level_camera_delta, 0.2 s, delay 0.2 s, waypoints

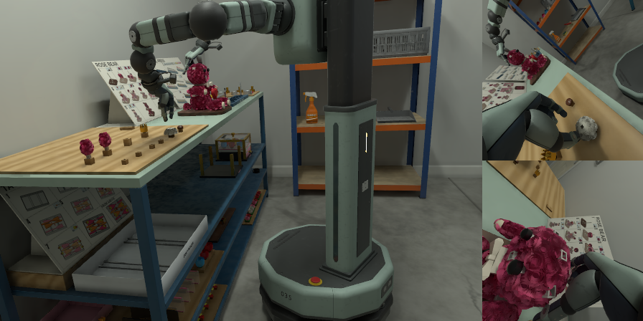R -231 55 1728, -15 97 19, -80 -1 -60, 60, tips 12 -10 103, 13 88 104, 5 36 63, -8 34 55. L -246 170 1132, 0 100 0, -19 0 -98, 18, tips 13 -18 105, 13 -61 105, 5 -36 62, -8 -34 55. Base. Camera 1026, -2 28 96, 100 7 0

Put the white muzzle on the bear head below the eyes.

R500500501500500500499t500500500i500501500m500500500r500500499 L500500500500500501512t500512501i501490502m499496519r500500500 B500500500
